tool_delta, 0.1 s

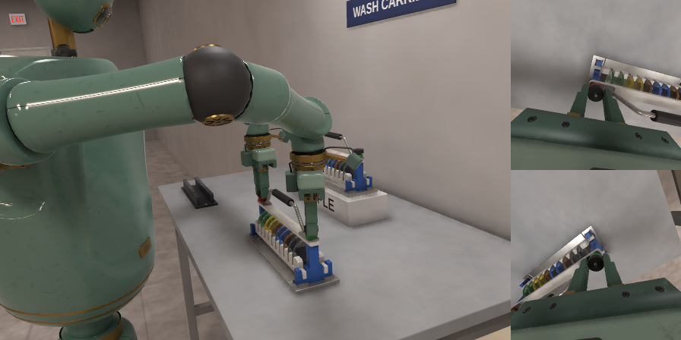R 87 304 724, 0 100 0, -6 0 -100, 27. L -6 306 980, 1 100 0, 36 0 -93, 27. Base. Camera 434, -2 24 97, 100 8 0

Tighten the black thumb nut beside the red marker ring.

R500500500500500500473 L500500500500500500473
